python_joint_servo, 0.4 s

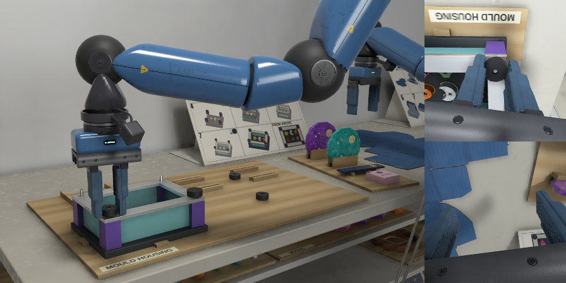R joints 8 11 103 0 -114 -8, 485 -272 141, 0 0 -100, 0 100 0, 94. L joints 59 22 78 0 -100 -73, 330 635 86, 0 0 -100, 23 97 0, 26. Torso joints 793. Base. Camera -318 960 345, 76 -62 -21, -63 -77 1
right.servo_j([0.137, 0.189, 1.806, 0.000, -1.995, -0.137])
right.gripper.move(0.094)
left.servo_j([1.033, 0.381, 1.354, 0.001, -1.738, -1.268])
left.gripper.move(0.026)
torso.move(0.793)
base.move(0.000, 0.000, 0.000)

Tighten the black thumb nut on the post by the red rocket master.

left.servo_j([1.032, 0.381, 1.354, -0.001, -1.737, -2.221])
left.gripper.move(0.000)
